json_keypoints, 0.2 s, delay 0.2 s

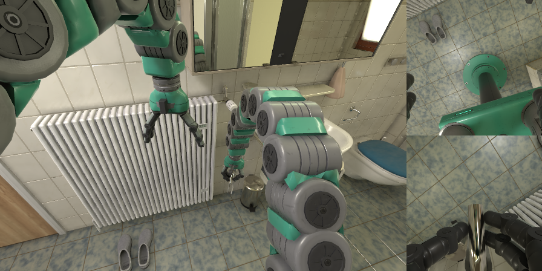R 600 -274 789, 0 0 -100, 48 88 0, 12, tips 0 -15 145, 12 18 147, -12 12 147. L 436 -14 1201, 0 0 -100, -38 -93 0, 126, tips 0 75 145, 12 -74 147, -12 -74 147. Camera 35 -17 1506, 79 -15 -60, -19 -98 0
{"right": {"points": [599.7, -274.3, 909.0, 592.3, -288.4, 788.9, 607.7, -259.9, 789.0], "thumb": [0.0, -14.6, 144.7], "index": [11.5, 17.9, 147.0], "middle": [-11.5, 11.8, 146.6]}, "left": {"points": [436.2, -13.9, 1321.4, 408.5, -81.6, 1201.4, 463.8, 53.6, 1201.3], "thumb": [0.0, 75.2, 145.4], "index": [11.5, -74.1, 146.5], "middle": [-11.5, -74.1, 146.5]}}

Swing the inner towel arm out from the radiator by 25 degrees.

{"right": {"points": [598.9, -275.3, 909.8, 587.6, -296.5, 789.7, 610.8, -253.2, 789.9], "thumb": [0.0, -22.5, 144.8], "index": [11.5, 24.7, 146.1], "middle": [-11.5, 24.9, 145.6]}, "left": {"points": [436.1, -13.8, 1321.3, 408.5, -81.5, 1201.3, 463.8, 53.7, 1201.3]}}
